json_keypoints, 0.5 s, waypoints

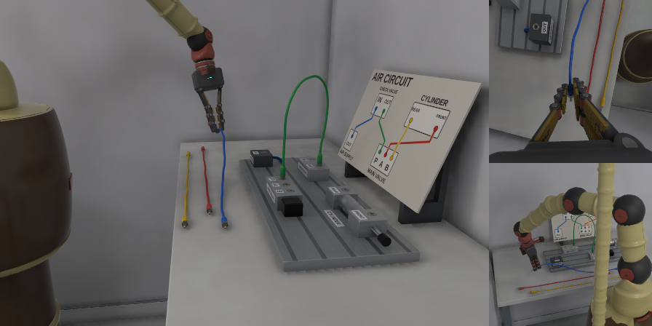R 632 192 890, 12 -26 -96, -99 -1 -12, 12. Camera 322 -1012 1138, 30 91 -29, 95 -32 0
{"arm": {"points": [617.5, 223.0, 1005.1, 647.5, 192.4, 891.9, 616.2, 192.2, 888.1]}}

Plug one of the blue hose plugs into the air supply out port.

{"arm": {"points": [622.4, 217.2, 995.2, 670.1, 140.5, 915.6, 651.3, 134.3, 912.7]}}
